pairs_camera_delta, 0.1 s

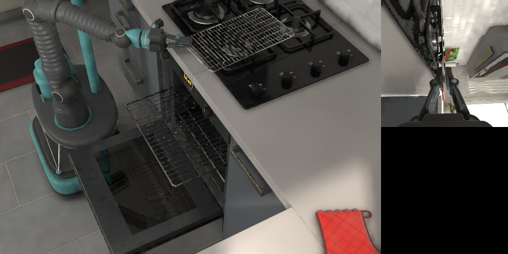R -11 -292 1670, 98 11 -14, -3 -65 -76, 4. Camera 2032, -1 -65 -76

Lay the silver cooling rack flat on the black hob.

position x=+0 y=-1 z=-1 rotation rx=+0.1 ry=+0.3 rz=-0.3 grip=-4
